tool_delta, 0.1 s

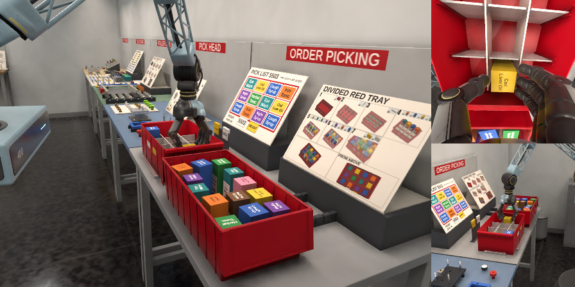R -88 379 1128, 3 100 1, 90 -3 43, 57, tips 0 -41 176, 30 39 178, 0 40 178, -30 39 178. Base. Camera 508, 1 31 95, 100 -2 0

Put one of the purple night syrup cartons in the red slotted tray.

R499501475500500500499t500500500i500500500m500499500r500500500
